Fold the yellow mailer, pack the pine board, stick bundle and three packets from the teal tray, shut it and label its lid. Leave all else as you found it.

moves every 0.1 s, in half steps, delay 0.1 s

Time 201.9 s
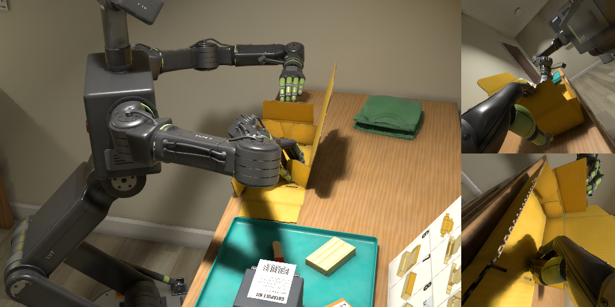C530 R538718591548585478544499590000t519540624i526553625m504550624r488548620l473549609e511656506 L539696656491579439511562578088t515496624i521396622m504389620r488387619l472390598e476676711

Lt500495501i500504502m500504503r500504502l500503503
Lt500490502i500510504m500509504r500509503l500507505
Lt500488502i500513504m500511503r500509502l500506504
L498500496t500493502i500509503m500510503l501505503
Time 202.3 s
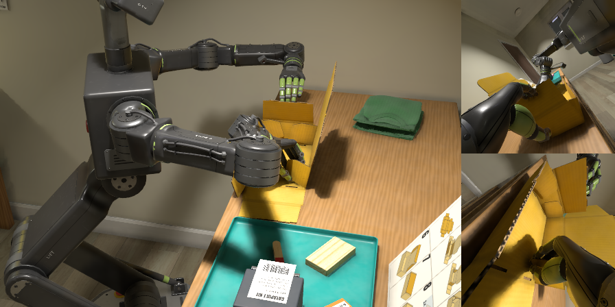C530 R538718591548585478544499590000t519540624i526553625m504550624r488548620l473549609e511656506 L539696656491579439511561578070t515487626i521405626m504398624r488396621l472396603e476676711

L498502490503500500500t500506500i500500501r500504500l501504502
L498504487506502500500t500525498i501487498m500494501r500496500l500498499e502508494
L497504485506502500500t500525497i500490498m500496500r500497500l500499499e502506494
L496504480507502498500t500522495i501483494m500488497r500491498l500495497
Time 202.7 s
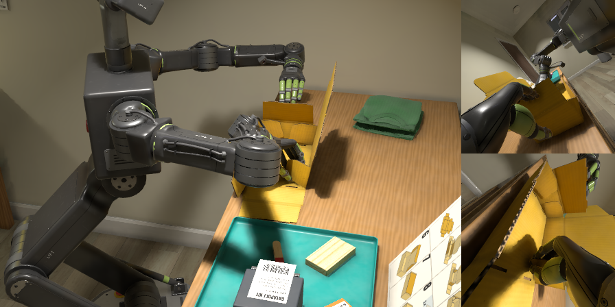C530 R538718591548585478544499590000t519540624i526553625m504550624r488548620l473549609e511656506 L538697654491581442512559580093t515507624i521400626m504398625r488395621l472397603e476677710

L496506478510502498500t500512496i500485494m500490497l500495496
L496506478511500499500i501486493m500489497l500495497
L497504479513500498500i500495497m500492498
L497504485511500496500i500502501m500493499
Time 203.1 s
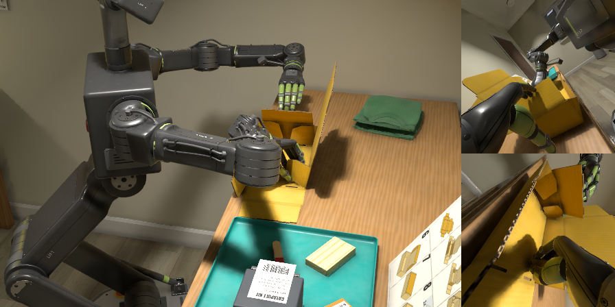C530 R538718591548585478544499590000t519540624i526553625m504550624r488548620l473549609e511656506 L538699650492585448513552584096t515516621i521386619m504389623r488389619l472392600e477676710

L498504487510500498500i500504502
L497504492i500504502
L497500495503500500500t500501499m499498500
Lm499499500
